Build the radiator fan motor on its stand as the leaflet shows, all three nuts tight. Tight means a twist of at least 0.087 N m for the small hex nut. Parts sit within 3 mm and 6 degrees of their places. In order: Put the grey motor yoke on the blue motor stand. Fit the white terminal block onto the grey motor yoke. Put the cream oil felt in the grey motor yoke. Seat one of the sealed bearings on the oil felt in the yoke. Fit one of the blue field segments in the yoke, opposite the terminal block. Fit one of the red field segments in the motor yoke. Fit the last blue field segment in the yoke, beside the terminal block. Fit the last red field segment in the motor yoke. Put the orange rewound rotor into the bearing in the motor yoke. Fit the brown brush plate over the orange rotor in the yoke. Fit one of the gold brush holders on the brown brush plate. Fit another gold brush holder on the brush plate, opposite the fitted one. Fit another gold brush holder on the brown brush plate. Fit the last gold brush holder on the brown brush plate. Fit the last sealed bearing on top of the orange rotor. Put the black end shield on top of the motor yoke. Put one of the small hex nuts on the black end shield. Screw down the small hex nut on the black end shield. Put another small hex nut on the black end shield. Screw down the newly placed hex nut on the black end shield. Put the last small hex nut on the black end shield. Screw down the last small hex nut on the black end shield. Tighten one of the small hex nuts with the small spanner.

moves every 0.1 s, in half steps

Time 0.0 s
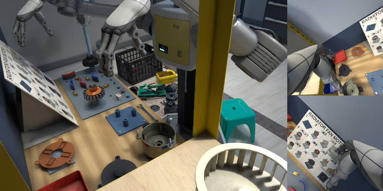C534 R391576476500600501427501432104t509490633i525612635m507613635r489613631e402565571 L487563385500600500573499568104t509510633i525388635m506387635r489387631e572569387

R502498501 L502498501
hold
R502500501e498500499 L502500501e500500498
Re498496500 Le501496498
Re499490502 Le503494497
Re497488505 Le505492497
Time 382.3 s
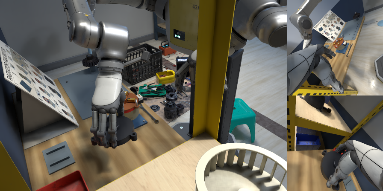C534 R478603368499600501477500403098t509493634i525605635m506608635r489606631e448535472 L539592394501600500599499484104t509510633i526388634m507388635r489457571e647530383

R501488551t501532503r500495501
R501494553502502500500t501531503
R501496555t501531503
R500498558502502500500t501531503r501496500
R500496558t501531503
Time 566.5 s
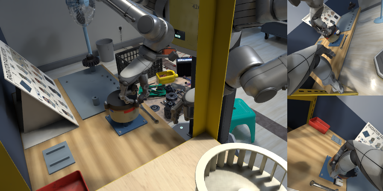C534 R488613409500600501410500455007t517534622i518567624m507547580r489543571e455522471 L536622391500600500598500478104t509510633i526388634m507388635r489457571e633531374

R499498504500466498500
R499498502500466498500
R498500500500466500500
R500500500500466500500
R500498502498464500500
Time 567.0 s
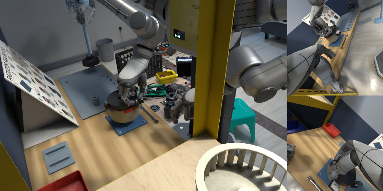C534 R488613408500600502430501429007t517534622i518567624m507547580r489543571e449522477 L536622391500600500598500478104t509510633i526388634m507388635r489457571e633531374

R501496504498464499500
R499496504500466498500
R499498502500466500500
R500498502500466500500
R500498502500468498500
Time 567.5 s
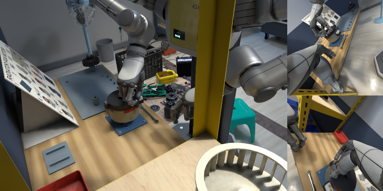C534 R488613408499600501457501410007t517534622i518567624m507547580r489543571e443522484 L536622391500600500598500478104t509510633i526388634m507388635r489457571e633531374

R500498502500468498500
R499498502500468498500e481506521
R499500502498468499500
R500498502498470499500
R501498504500470500500
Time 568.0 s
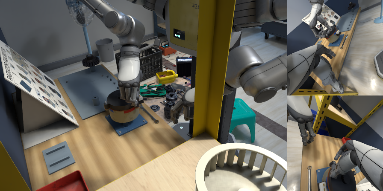C534 R489612408499600501486500401007t517534622i518567624m507547580r489543571e437524490 L535622391501600500598500478104t509510633i526388634m507388635r489457571e633531374

R500498502500470500500
R500500502500472498500
R500500502500472498500
R500498502500476500500
R499498504500486500500
